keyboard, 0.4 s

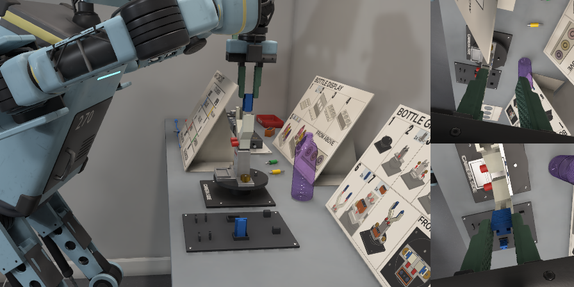R 84 147 952, 0 100 2, 99 0 12, 23. L 85 61 1235, 4 93 -37, 100 0 10, 33. Base. Camera 425, 1 28 96, 100 -3 0

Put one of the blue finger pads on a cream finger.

R> d2 f7 x23
